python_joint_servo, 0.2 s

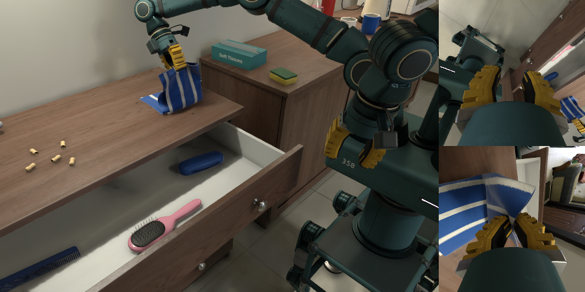R joints 74 42 21 50 -2 108 -56, 317 -660 951, 0 66 -75, 0 75 66, 1. L joints -39 23 -6 114 -10 50 69, 420 -40 1007, 0 -15 -99, 48 -87 13, 37. Torso joints 27. Camera 917 136 1365, -57 -58 -59, -72 70 1
right.servo_j([1.297, 0.740, 0.372, 0.875, -0.041, 1.879, -0.981])
right.gripper.move(0.001)
left.servo_j([-0.674, 0.399, -0.101, 1.991, -0.170, 0.873, 1.199])
left.gripper.move(0.037)
torso.move(0.027)

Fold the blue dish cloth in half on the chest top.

right.servo_j([1.297, 0.736, 0.373, 0.882, -0.039, 1.881, -0.980])
left.gripper.move(0.035)
